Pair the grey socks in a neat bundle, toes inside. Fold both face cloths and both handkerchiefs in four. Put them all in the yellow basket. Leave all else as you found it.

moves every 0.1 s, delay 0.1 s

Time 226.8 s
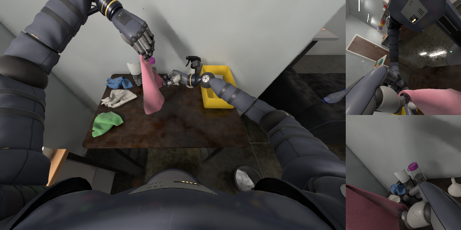C557 R491604369412539474472500596000t516543622i521558625m504555624r488553622l472555610e595588300 L475560355532594513427516567000t517458623i522443625m504445624r487448622l472446609e402547310 E500557

R516495499502499493500 L497505498498482501500
R515495498502499493500 L498505497498483501500
R514495498502498493500 L499505497498483501500e482498487
R515495498502499493500l500499500 L499505497498482500500
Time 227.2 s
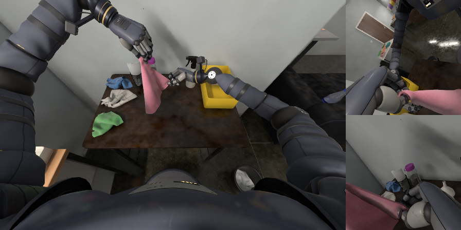C557 R498602369417549474470500595000t516543622i521558625m504555624r488553622l472555610e601582300 L474563355526595518412516544000t516458623i522443625m504445624r487448622l472446609e394548304 E500557

R514494497502499493500 L499505497498482500500
R514494497502499493500 L500506496497483500500
R513494498502500493500 L500506497497483500500
R513493497503500493500 L500507497497483500500
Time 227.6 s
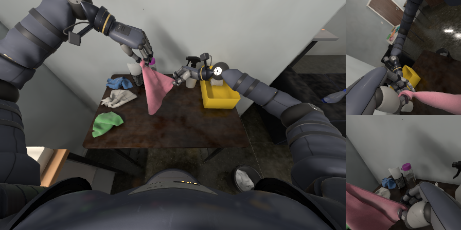C557 R504600367423559475470500595000t516543622i521558625m504555624r488553622l472554610e605576299 L473566354521596520403517518000t516458623i522443625m504445624r487448622l472446609e388549299 E500557

R513492495503500492500e512482498 L501507496497483500500
R513492493502500492500 L501507496497482499500
R513492493502500492500 L501506496498482499500
R513492492503499491500 L500507496497483500500
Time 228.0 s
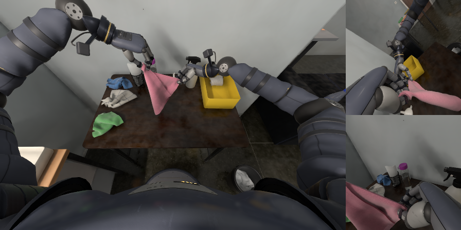C557 R509598365430567477470500595000t516543622i521558625m504555624r488553622l472554610e609571298 L473569352516596521402518493000t515458623i522443625m504445624r487448622l472446609e385549296 E500557

R512491491503499491500 L501507496497483500500
R512491490503500491500 L501507496497482499500e494492492
R511492490503500491500 L501507495497482499500
R510492490503500491500 L500508495497483499500
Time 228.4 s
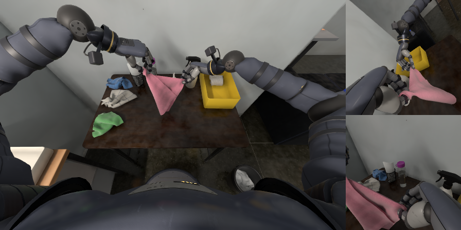C557 R515594361440578481469500595000t516543622i521558625m504555624r488553622l472554610e614565296 L473572351511597520407518467000t515458622i522443625m504445624r487448622l472446609e381547292 E500557

R509492490503500491500 L501508496497483499500
R509492490503500491500 L501508496497482498500
R509492490503500490500 L501508495497482498500
R508493489504501490500 L501508495497483499500
